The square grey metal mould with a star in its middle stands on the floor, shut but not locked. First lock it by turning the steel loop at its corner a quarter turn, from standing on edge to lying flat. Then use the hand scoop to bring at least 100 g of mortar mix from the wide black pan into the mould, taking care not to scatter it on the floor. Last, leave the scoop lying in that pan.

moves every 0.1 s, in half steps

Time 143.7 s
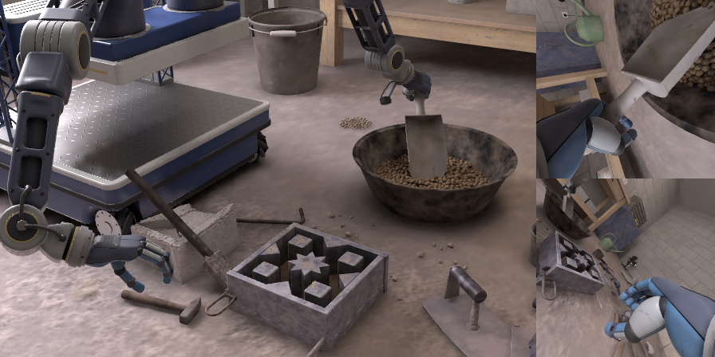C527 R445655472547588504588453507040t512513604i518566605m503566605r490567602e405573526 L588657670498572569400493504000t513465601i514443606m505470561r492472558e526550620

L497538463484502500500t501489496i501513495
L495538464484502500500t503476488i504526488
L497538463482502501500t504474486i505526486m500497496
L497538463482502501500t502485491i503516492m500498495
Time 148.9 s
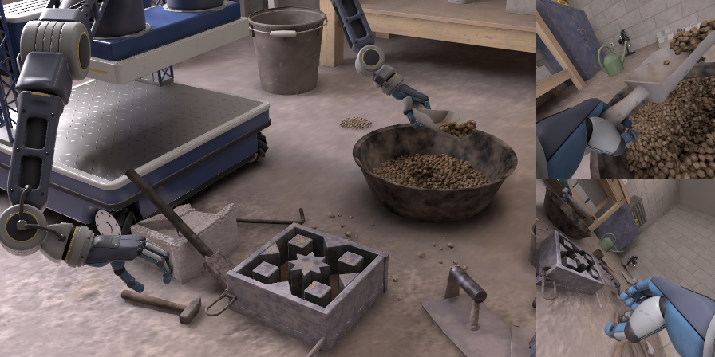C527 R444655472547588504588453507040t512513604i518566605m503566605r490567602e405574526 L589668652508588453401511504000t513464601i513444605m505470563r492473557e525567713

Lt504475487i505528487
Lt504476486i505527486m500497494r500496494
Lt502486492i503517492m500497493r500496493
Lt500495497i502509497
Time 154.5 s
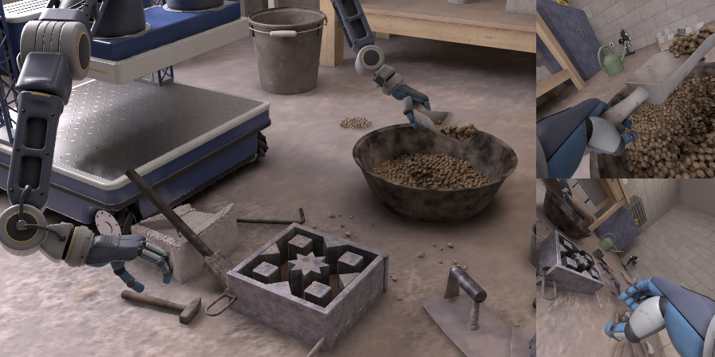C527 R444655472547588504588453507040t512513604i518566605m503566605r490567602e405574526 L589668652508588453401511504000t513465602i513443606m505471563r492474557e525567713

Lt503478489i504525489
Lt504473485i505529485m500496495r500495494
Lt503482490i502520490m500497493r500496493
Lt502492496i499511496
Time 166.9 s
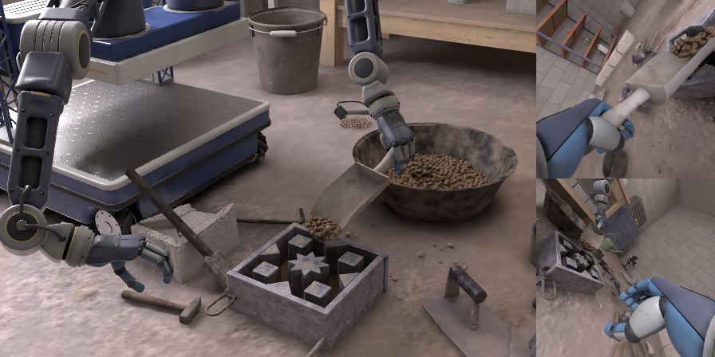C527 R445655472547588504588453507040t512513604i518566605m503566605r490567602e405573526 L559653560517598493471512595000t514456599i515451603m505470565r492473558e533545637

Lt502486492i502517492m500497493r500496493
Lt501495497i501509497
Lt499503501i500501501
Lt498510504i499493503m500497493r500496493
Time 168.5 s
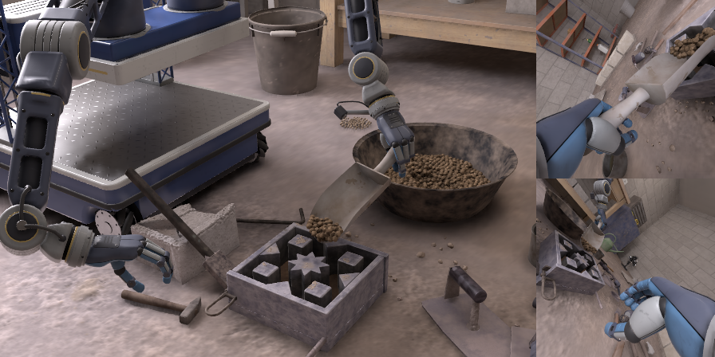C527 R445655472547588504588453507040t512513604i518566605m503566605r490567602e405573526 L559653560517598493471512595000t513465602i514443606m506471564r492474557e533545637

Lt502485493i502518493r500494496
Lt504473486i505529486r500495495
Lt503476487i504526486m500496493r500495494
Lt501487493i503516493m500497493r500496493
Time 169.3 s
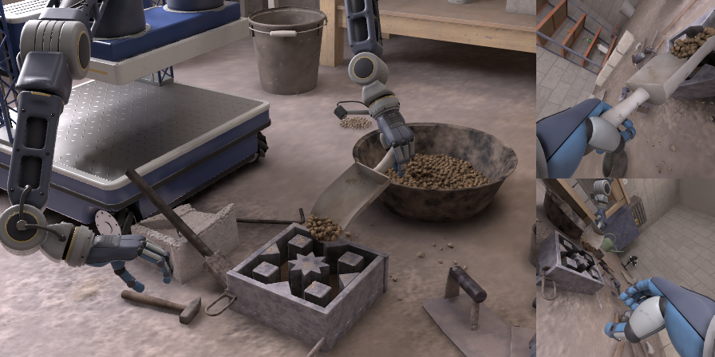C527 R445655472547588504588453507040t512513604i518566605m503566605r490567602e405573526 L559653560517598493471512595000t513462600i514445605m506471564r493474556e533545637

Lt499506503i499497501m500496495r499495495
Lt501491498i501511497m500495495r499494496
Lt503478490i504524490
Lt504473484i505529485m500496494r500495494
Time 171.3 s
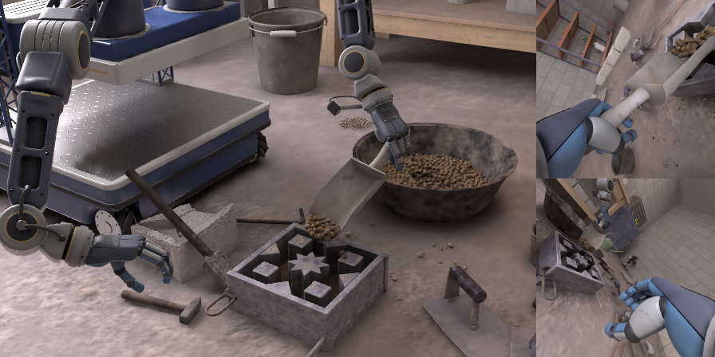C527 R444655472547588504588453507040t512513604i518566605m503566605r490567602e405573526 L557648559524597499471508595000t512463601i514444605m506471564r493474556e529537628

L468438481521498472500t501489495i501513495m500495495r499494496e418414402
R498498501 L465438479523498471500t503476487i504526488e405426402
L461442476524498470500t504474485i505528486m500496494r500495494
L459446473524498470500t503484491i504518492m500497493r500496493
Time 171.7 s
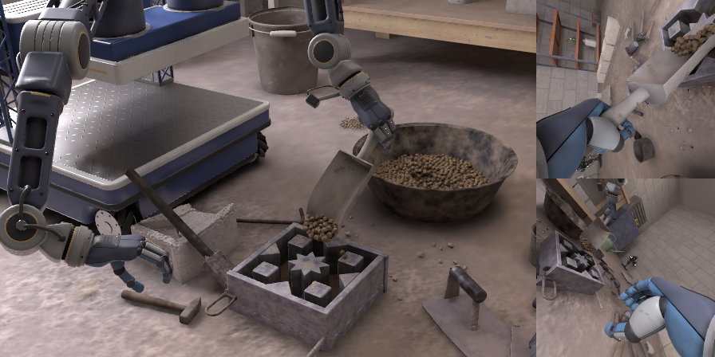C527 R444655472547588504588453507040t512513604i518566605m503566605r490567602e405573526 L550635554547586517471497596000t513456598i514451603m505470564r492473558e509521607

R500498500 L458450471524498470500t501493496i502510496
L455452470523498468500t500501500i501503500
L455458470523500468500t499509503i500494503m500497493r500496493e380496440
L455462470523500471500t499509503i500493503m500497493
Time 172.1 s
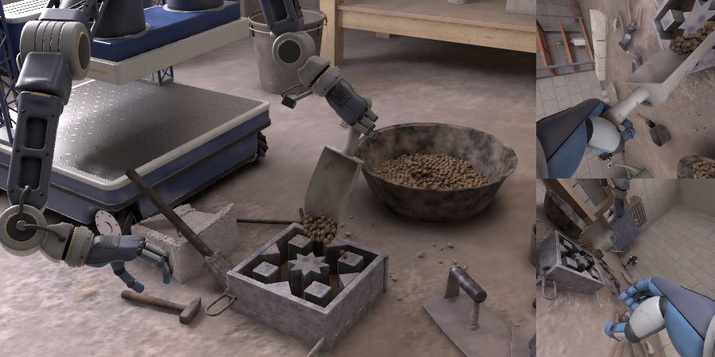C527 R444655472547588504588453507040t512513604i518566605m503566605r490567602e405573526 L542626549565569531468487594000t513461600i514446605m506471563r492474557e482517590

L456470472523500471500m500496494r500495494
L453476470523500468500t501490496i502513496m500495496r500494496
L454482471523500471500t503477488i504526488r499495495
L456486472520500475500t504474485i504529485m500496495
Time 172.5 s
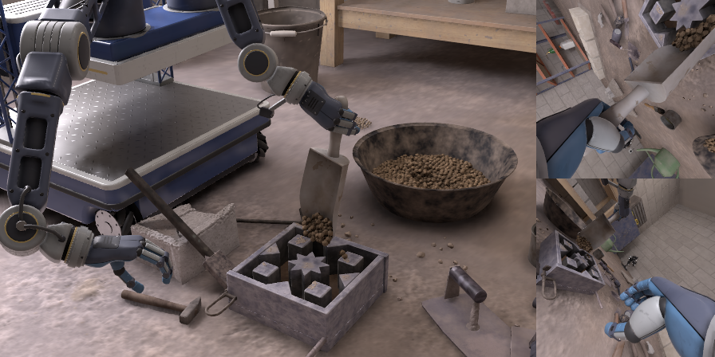C527 R444655472547588504588453507040t512513604i518566605m503566605r490567602e405573526 L532621543578547541465479591000t513457598i514451603m506470564r492473557e463522583

L464490477518498478500t503484491i504518491m500497493r500496493
L468492481513498483500t501493497i502510496r500496493
L473494481511500487500t500501500i501502500
L475496480509500488500t499509503i500494503m500497493r500496493
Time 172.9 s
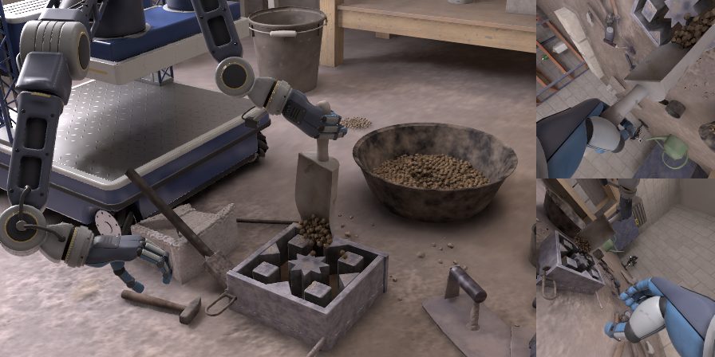C527 R444655472547588504588453507040t512513604i518566605m503566605r490567602e405573526 L526619538583532546461474589000t514458599i514449604m506471563r492474557e456528580

L476498482509500488500t499510503i500493503m500497494
L476496482509500488500m499496496r500495495
L474496483509500488500t501491496i502512495m499495497r499494496
L474498483509500488500t503477489i504526488
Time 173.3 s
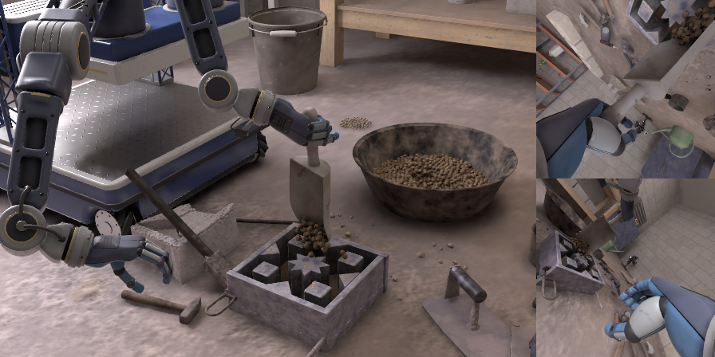C527 R444655472547588504588453507040t512513604i518566605m503566605r490567602e405573526 L521619534585522548459472587000t513464601i514445605m506471563r493473557e452533579

L476500482509500488500t504474486i505529485m500496495r499495494
L476500482509502488500t503484492i504518492m500497494r500496493
L476502482509502488500t501494497i502510497
L477504483509500488500t500502500i501502500
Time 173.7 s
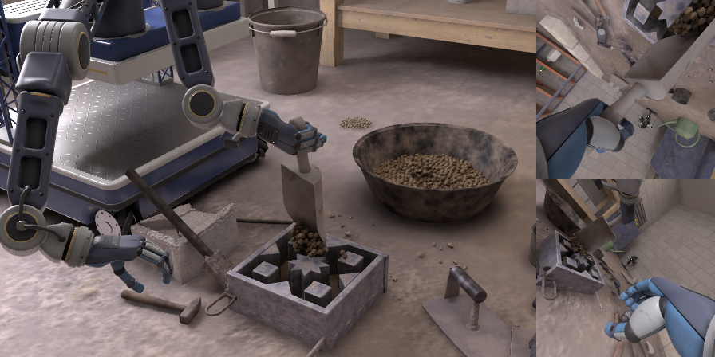C527 R444655472547588504588453507040t512513604i518566605m503566605r490567602e405573526 L516620530587509548456469585000t514456598i513450603m506470562r492473557e449540578

L477504483509500488500t499510503i500494502m500498494
L477504483509500488500t499510503i500493502m500497494r500496493
L476506482510500485500t499507503m499496496r500495494
L477506483510500485500t501490496i502512496m499495497r499495495
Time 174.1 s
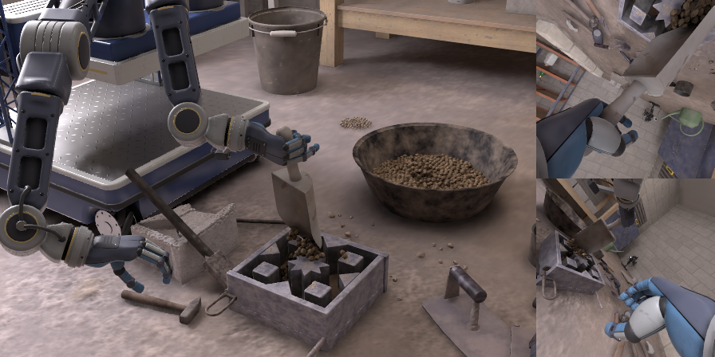C527 R444655472547588504588453507040t512513604i518566605m503566605r490567602e405573526 L511621527587498549453468582000t513465601i514443605m506471561r493473557e446550577

L478508485509500488500t503476489i504526489r499495495
L478508485509500488500t503474485i504528485m500496496
L477510483511500487500t502484491i504518491m500497495r500496493
L478510482511502487500t501494496i503510496m500498494
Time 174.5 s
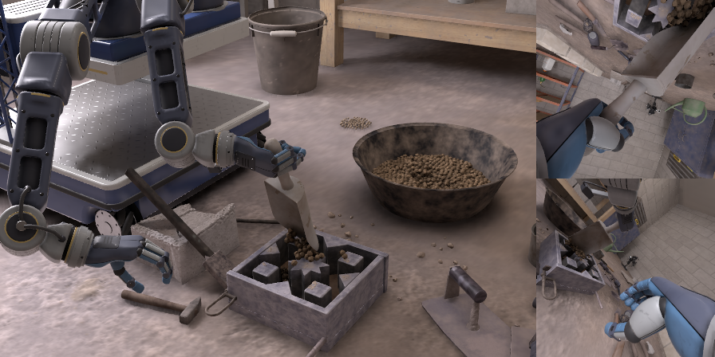C527 R444655472547588504588453507040t512513604i518566605m503566605r490567602e405573526 L506623522586485548450466579000t514455598i513451603m506470562r492473557e445561578

L483510487507502489500t500502500i501502500
L485506490507500492500t499510503i500494502
L491504496506500494500t498510504i498493503m500497496
Lt499508503i499494502m499496497
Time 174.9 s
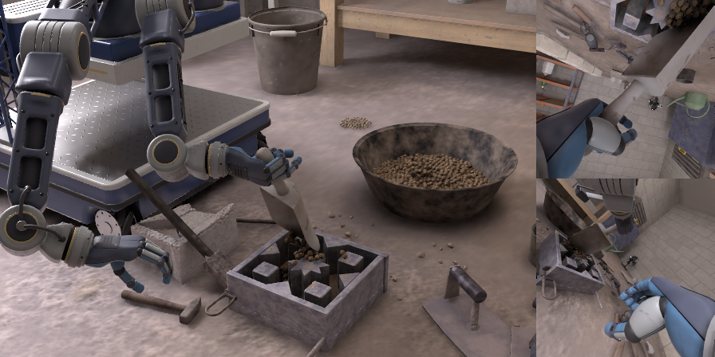C527 R444655472547588504588453507040t512513604i518566605m503566605r490567602e405573526 L503625521585478547448465578000t513465601i513444606m506471561r493473557e444571580

L500498500t501491496i502511496m499495498r499495495
Lt503476488i504526488
Lt504473485i505528485m500496497
L501498502t503482489i503520489m500497496r500496493
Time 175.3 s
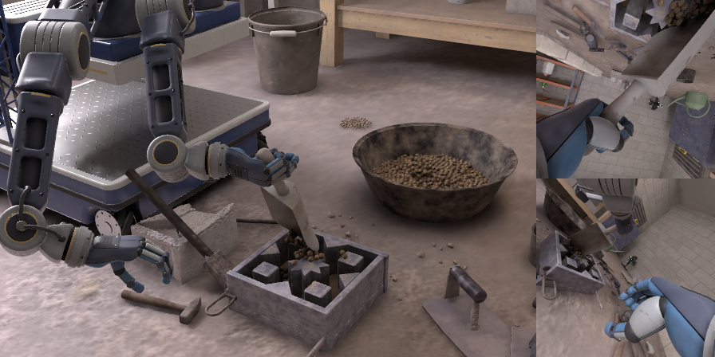C527 R444655472547588504588453507040t512513604i518566605m503566605r490567602e405573526 L503625520586478547448465578000t514455598i514451603m506470562r492473558e444572580

Lt502491495i502513495m500498494r500496493
Lt501499499i502505499
Lt500507502i500496502
Lt499511503i499492503
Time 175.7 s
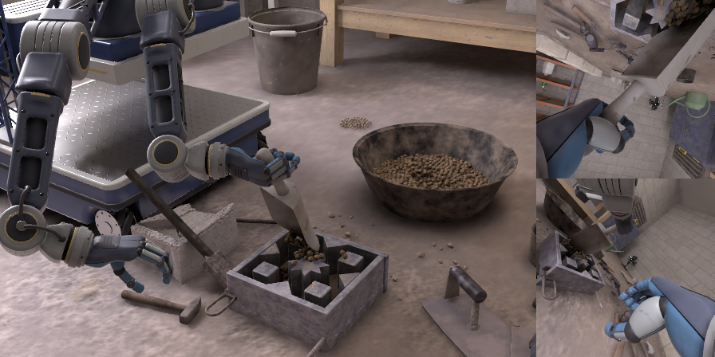C527 R444655472547588504588453507040t512513604i518566605m503566605r490567602e405573526 L503625520586478547448465578000t514459599i515448605m506471561r492473557e444572580

Lm500496497r500496494
Lt499500500i500502499m500495498r500495495
Lt502484494i502519493
Lt504473486i505529485
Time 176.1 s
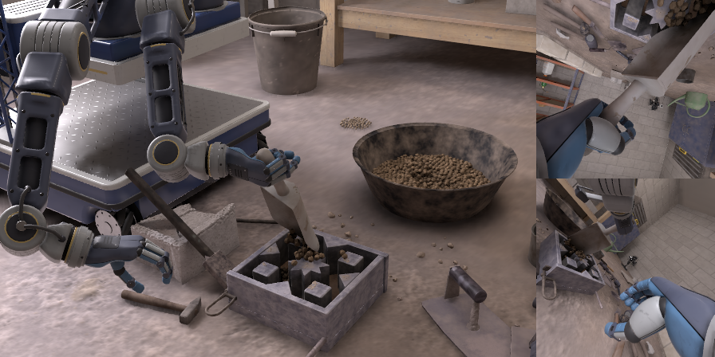C527 R444655472547588504588453507040t512513604i518566605m503566605r490567602e405573526 L503625520586478547448465578000t514458599i515451603m506470562r493473558e444572580

Li504524487m499497496r500496493
Lt502488494i503515493m499498494
Lt501497498i502507498
Lt499505501i499498501
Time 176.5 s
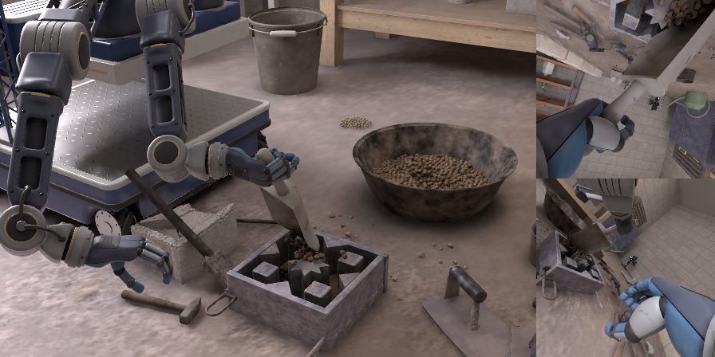C527 R444655472547588504588453507040t512513604i518566605m503566605r490567602e405573526 L503625520586478547448465578000t514457598i516450604m506471561r493473557e444572580

Lt498511504i496492503m500498494
Lt499509503m500496496
Lt500501501i500501500m500495498r499495495
Lt502484493i503518492
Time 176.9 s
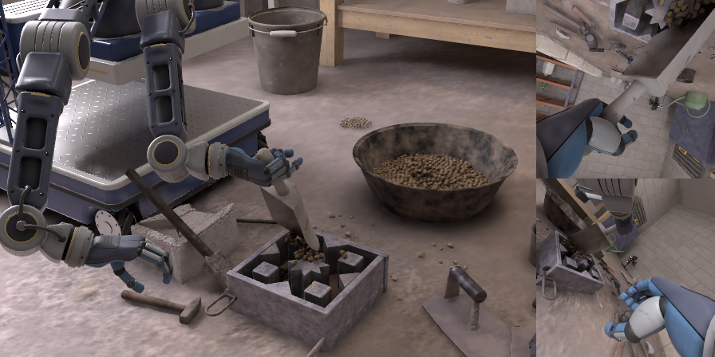C527 R444655472547588504588453507040t512513604i518566605m503566605r490567602e405573526 L503625520586478547448465578000t513463601i514445606m506470562r492473557e444572580

Lt504473485i505529484
Lt503477487i504524487m500497496r500496493
Lt502488494i502514494m500498494
Lt501497498i501507498
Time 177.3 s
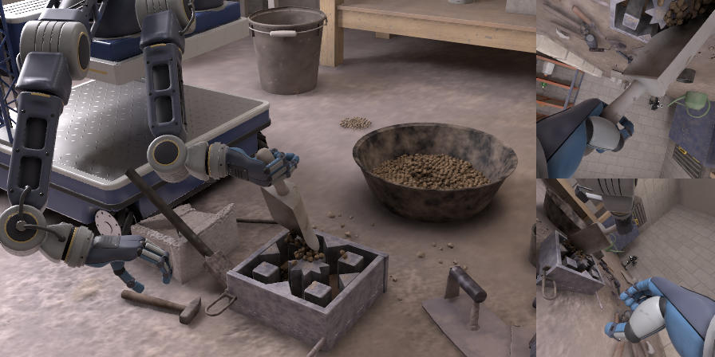C527 R444655472547588504588453507040t512513604i518566605m503566605r490567602e405573526 L503625520586478547448465578000t514456599i515451603m506470562r492473557e444572580

Lt500505501i500499501
Lt499510503i498492503
Lt499509503m500497496
Lt500501501i500501500m499496498r500495495
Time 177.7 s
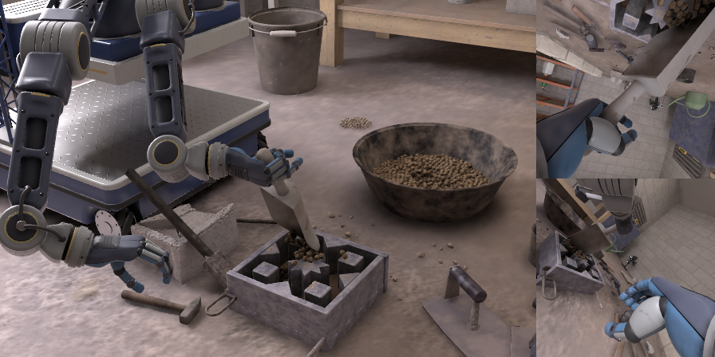C527 R444655472547588504588453507040t512513604i518566605m503566605r490567602e405573526 L503625520586478547448465578000t513465601i514443606m506471561r492473557e444572580

Lt502485494i502518493m499495498
Lt504473485i505529484
Li504524487m500497496r500496494
Lt502488493i503515493m500498494
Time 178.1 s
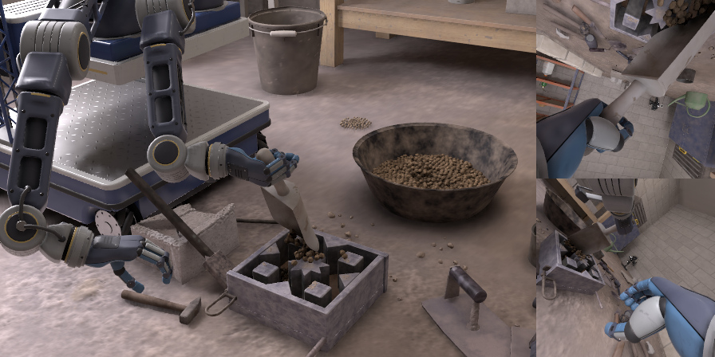C527 R444655472547588504588453507040t512513604i518566605m503566605r490567602e405573526 L503625520586478547448465578000t514455598i514451603m506470562r493473558e444572580

Lt501497498i502507498
Lt499505502i499499501
Lt499511504i496492503r499496493
Lt499509503m500497496
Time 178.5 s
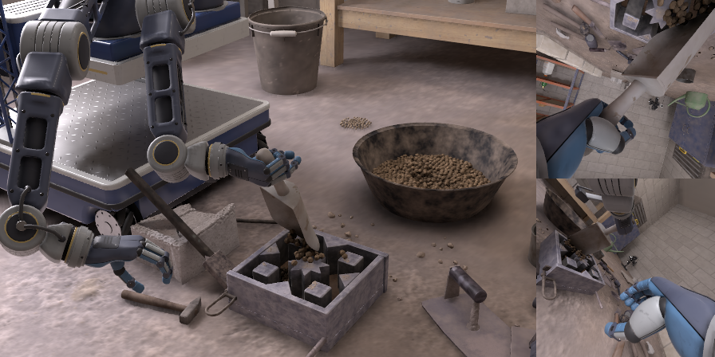C527 R444655472547588504588453507040t512513604i518566605m503566605r490567602e405573526 L503625520586478547448465578000t513462601i514445606m506471561r492473557e444572580

Lt500501500i500501499m500496498r500496495
Lt502484493i503518493m500495498r500495495
Lt504473485i505529485
Lt503478487m499497496r500496494
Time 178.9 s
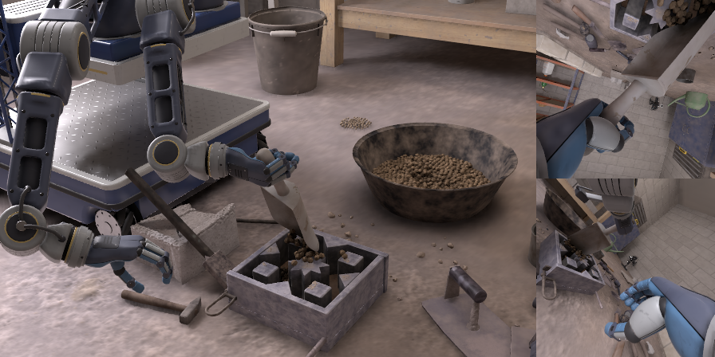C527 R444655472547588504588453507040t512513604i518566605m503566605r490567602e405573526 L503625520586478547448465578000t513456598i514451603m506470562r492473558e444572580

Lt502488493i502515493m500498494
Lt501496498i502507498
Lt500504501i499499501
Lt499511504i496491503r500496493
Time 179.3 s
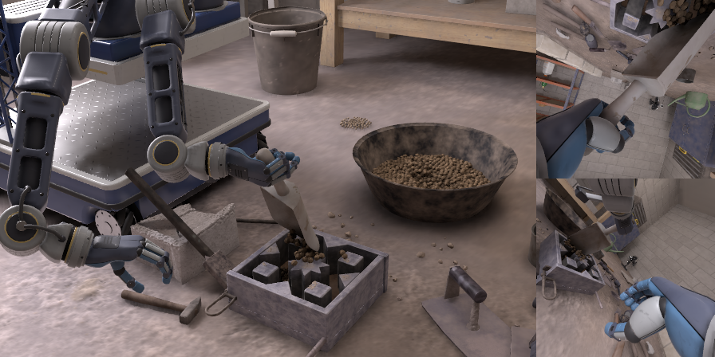C527 R444655472547588504588453507040t512513604i518566605m503566605r490567602e405573526 L503625520586478547448465578000t513458599i515449604m506471561r493473557e444572580

Lt499509503m499497496
Lt499503501i499499500m499496498r499496495
Lt502487495i502516494m499495498r499495495
Lt504475487i504528487m500496497
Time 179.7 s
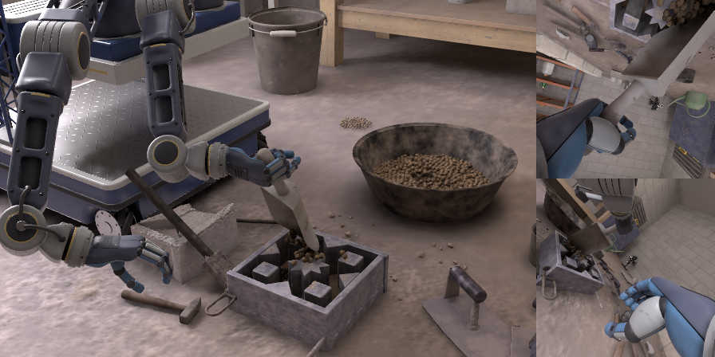C527 R444655472547588504588453507040t512513604i518566605m503566605r490567602e405573526 L503625520586478547448465578000t513458599i515451603m506470562r492473558e444572580

Lt504476486i504525486r500496494
Lt502486492i502516492m500498494
Lt501495497i502508497
Lt500503501i501500501
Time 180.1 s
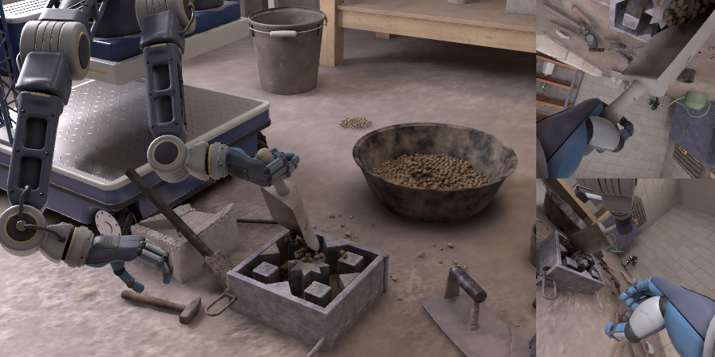C527 R444655472547588504588453507040t512513604i518566605m503566605r490567602e405573526 L503625520586478547448465578000t513457599i514450603m506470561r492473557e444572580

Lt499510504i499492503r500496493
Lt499509503i499493502m500497496
Li499496501m500496497r500496494
Lt502491496i502512496m500495498r499495495
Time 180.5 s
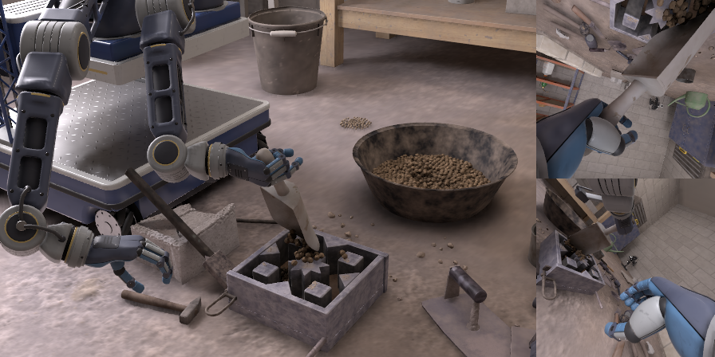C527 R444655472547588504588453507040t512513604i518566605m503566605r490567602e405573526 L503625520586478547448465578000t512465601i513443606m506470561r493473557e444572580

Lt504477489i504525489
Lt504473485i505528485m499496496r500496494
Lt502483491i504518491m499497495
Lt501493496i503511496m500498494
